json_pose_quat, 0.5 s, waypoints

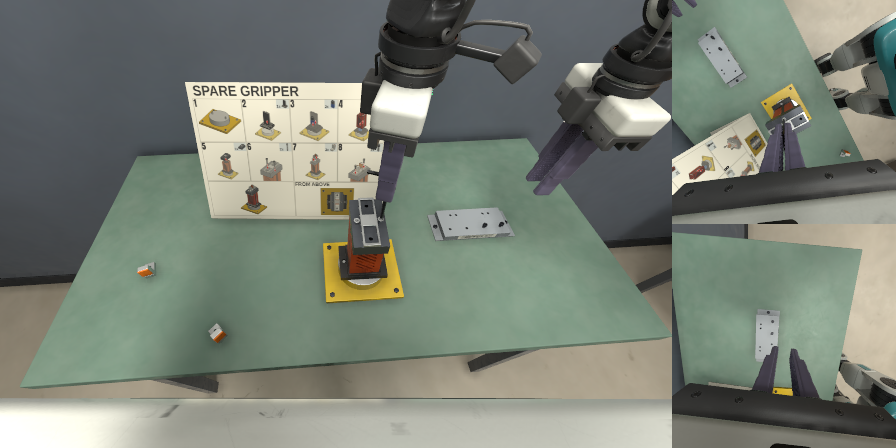R 481 -351 1011, 0 0 -100, -100 0 0, 22. L 420 -73 1057, 0 0 -100, -95 31 0, 4. Base. Head 0 54. Camera 143 0 1358, 58 0 -81, 0 -100 0
{"right": {"position": [0.481, -0.351, 1.011], "rotation": [0.002, 0.708, -0.707, 0.000], "gripper": 0.022}, "left": {"position": [0.420, -0.073, 1.057], "rotation": [0.000, 0.585, -0.811, 0.000], "gripper": 0.004}, "base": [0.000, 0.000, 0.000], "head": [0.001, 0.949]}

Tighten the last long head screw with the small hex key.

{"right": {"position": [0.482, -0.350, 1.011]}, "left": {"position": [0.419, -0.073, 1.050], "rotation": [0.001, 0.467, -0.884, -0.001], "gripper": 0.000}, "head": [0.002, 0.947]}
